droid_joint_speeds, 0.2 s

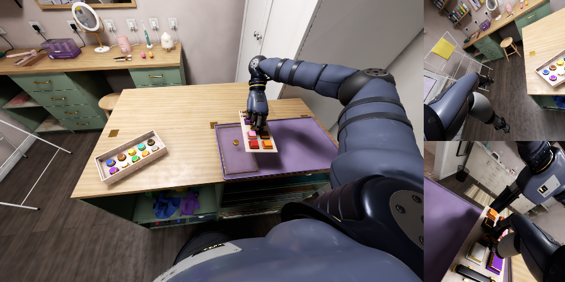R joints 94 55 -104 77 126 -112 -132, 442 -358 107, -12 5 -99, -91 39 13, 8, tips 16 37 123, 24 60 125, 6 60 124, -10 43 56, -22 42 51. L joints 85 96 -47 126 87 -94 44, 380 420 309, 0 0 -100, -97 -26 0, 96, tips 15 12 123, 21 -106 124, 4 -106 125, -13 -107 122, -28 -104 102. Torso joints 688. Camera 120 -29 533, 58 -23 -78, -37 -93 0

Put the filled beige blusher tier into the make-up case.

[-0.10, -0.34, 0.17, -0.04, 0.29, 0.37, 0.69, 1.00, 0.000, 0.000, 0.000, 0.000, 0.000, 0.000, 0.000, 0.000, 0.000, 0.000, 0.000, 0.000, 0.000, 0.000, 0.000, 0.01, 0.02, 0.00, 0.03, 0.01, 0.00, 0.01, 0.00, 0.000, 0.000, 0.000, 0.000, 0.000, 0.000, 0.000, 0.000, 0.000, 0.000, 0.000, 0.000, 0.000, 0.000, 0.000, 0.003]
